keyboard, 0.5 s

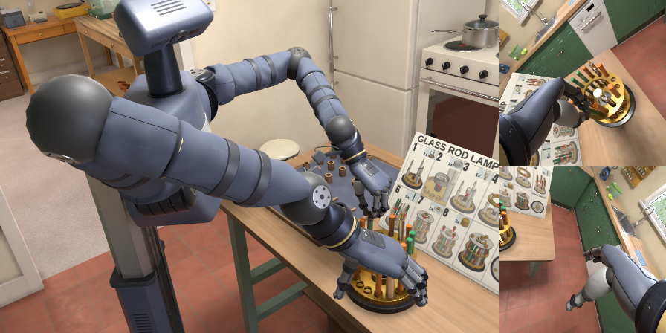R 142 552 541, 0 100 0, 100 0 -3, 96, tips 15 -12 123, 21 106 124, 4 106 125, -13 107 122, -28 104 102. L 226 705 952, 1 100 -1, -64 1 77, 5, tips 15 -36 124, 24 -56 125, 6 -56 125, -10 -43 56, -22 -41 51. Base. Camera 892, -5 49 87, 99 11 0

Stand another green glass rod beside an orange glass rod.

L> d1 f3 w1 x5
